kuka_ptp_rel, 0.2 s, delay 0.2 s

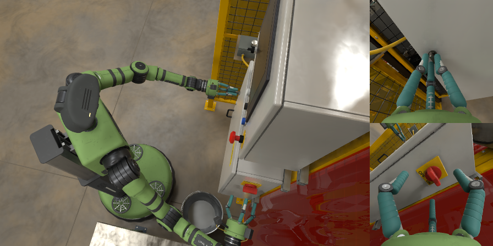R joints 9 39 61 72 -72 100 -159, 413 -528 1049, 78 62 7, -7 -3 100, 96. L joints 62 8 -88 44 -125 -22 16, 717 -73 927, 71 -71 0, -71 -71 0, 15. Torso joints 719. Camera 182 -509 2163, 17 32 -93, 85 -53 -3

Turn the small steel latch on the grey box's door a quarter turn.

R: PTP_REL {A1 -3.65, A2 -2.81, A3 3.29, A4 5.82, A5 2.59, A6 0.43, A7 2.68}
R: GRIP(102.0)
L: PTP_REL {A1 -0.74, A2 -0.14, A3 2.08, A4 -0.10, A5 -3.03, A6 0.49, A7 -11.76}
L: GRIP(0.0)
